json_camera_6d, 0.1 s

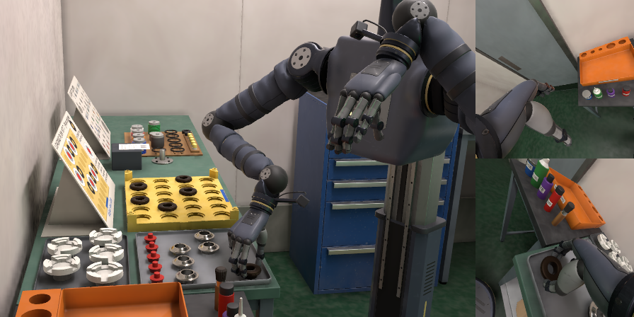R 30 263 1506, -3 96 28, -62 20 -76, 52, tips 15 14 124, 24 81 125, 6 81 125, -10 40 61, -21 40 55. L 200 -33 1033, -3 96 28, 76 -16 63, 96, tips 15 12 123, 21 -106 124, 4 -106 125, -13 -107 122, -28 -104 102. Base. Camera 1524, 3 -96 -28
{"right": {"position": [0.030, 0.263, 1.506], "rotation": [0.785, 0.198, -0.587, -0.619, 0.201, -0.760], "gripper": 0.052, "thumb": [0.015, 0.014, 0.124], "index": [0.024, 0.081, 0.125], "middle": [0.006, 0.081, 0.125], "ring": [-0.010, 0.040, 0.061], "little": [-0.021, 0.040, 0.055]}, "left": {"position": [0.200, -0.033, 1.033], "rotation": [-0.649, -0.235, 0.723, 0.760, -0.158, 0.630], "gripper": 0.096, "thumb": [0.015, 0.012, 0.123], "index": [0.021, -0.106, 0.124], "middle": [0.004, -0.106, 0.125], "ring": [-0.013, -0.107, 0.122], "little": [-0.028, -0.104, 0.102]}, "base": [0.000, 0.000, 0.000]}

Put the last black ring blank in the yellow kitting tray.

{"right": {"position": [0.021, 0.246, 1.511], "rotation": [0.771, 0.203, -0.604, -0.636, 0.195, -0.747], "gripper": 0.038, "thumb": [0.016, 0.028, 0.122], "index": [0.023, 0.073, 0.125], "middle": [0.006, 0.073, 0.123], "ring": [-0.010, 0.040, 0.059], "little": [-0.021, 0.040, 0.053]}, "left": {"position": [0.200, -0.033, 1.033], "rotation": [-0.649, -0.235, 0.723, 0.760, -0.158, 0.631], "gripper": 0.096, "thumb": [0.015, 0.012, 0.123], "index": [0.021, -0.106, 0.124], "middle": [0.004, -0.106, 0.125], "ring": [-0.013, -0.107, 0.122], "little": [-0.028, -0.104, 0.102]}, "base": [0.000, 0.000, 0.000]}
